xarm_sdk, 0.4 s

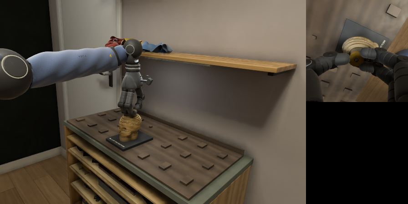R 914 -448 135, 2 -2 -100, -100 -8 -2, 17, tips 0 -25 158, 15 15 159, -15 15 159. Base. Camera 192 -950 441, 84 47 -28, 50 -86 4
arm.set_servo_cartesian([914.3, -448.5, 135.0, -179.1, -1.0, -85.2])
arm.set_gripper_position(95)
arm.move_thumb(0.0, -24.7, 158.1)
arm.move_index(15.2, 14.8, 159.3)
arm.move_middle(-15.2, 15.1, 158.7)
base.move(0.0, 0.0, 0.0)

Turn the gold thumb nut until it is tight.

arm.set_servo_cartesian([913.6, -448.5, 134.2, -179.1, -0.7, -85.2])
arm.set_gripper_position(15)
arm.move_thumb(0.0, -17.7, 155.1)
arm.move_index(15.2, 10.1, 157.3)
arm.move_middle(-15.2, 14.1, 158.7)
base.move(-0.2, 0.0, 0.0)
